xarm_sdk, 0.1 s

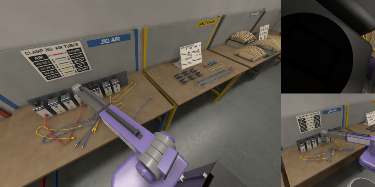R 834 119 34, 22 49 -84, -23 -82 -53, 0, tips 18 36 103, 19 59 104, 7 33 70, -8 29 64, -17 31 56. Base. Camera 17 119 838, 51 -45 -73, -66 -75 0
arm.set_servo_cartesian([833.8, 119.0, 34.5, -147.8, -3.7, -18.2])
arm.set_gripper_position(0)
arm.move_thumb(18.1, 36.4, 103.5)
arm.move_index(19.0, 58.6, 104.1)
arm.move_middle(6.9, 32.5, 70.0)
arm.move_ring(-8.2, 28.7, 64.0)
arm.move_little(-17.0, 31.3, 56.2)
base.move(0.0, 0.0, 0.0)

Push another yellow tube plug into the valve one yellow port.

arm.set_servo_cartesian([831.9, 119.6, 36.2, -147.9, -3.7, -18.2])
arm.move_thumb(19.1, 36.4, 103.5)
arm.move_index(19.0, 57.6, 104.1)
arm.move_middle(6.9, 32.6, 70.0)
arm.move_ring(-9.2, 28.7, 64.0)
arm.move_little(-16.3, 31.3, 56.8)
